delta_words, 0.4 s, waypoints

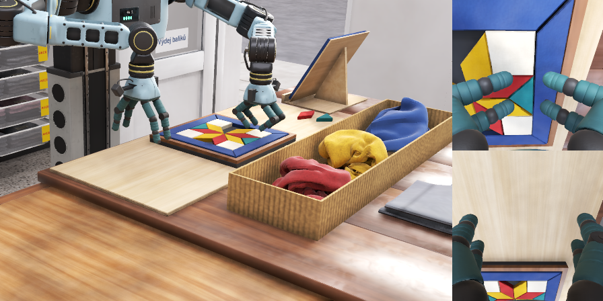R -179 493 1492, 0 100 0, -82 0 58, 112, tips 19 -66 131, 19 66 131, -19 66 131, -19 -66 131. L 114 543 1681, 2 100 -2, 81 -2 -59, 28, tips 19 22 109, 19 -22 109, -19 -23 109, -19 22 109. Base. Camera 594, 2 34 94, 100 -5 0

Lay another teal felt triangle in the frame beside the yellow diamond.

R away 1t500500500i500500500m500500500r500500500 L right 103 up 9 away 126 tipaway 1 ccw 1 tipleft 1 open 1t500500500i500500499m500500500r500500500 B500500500
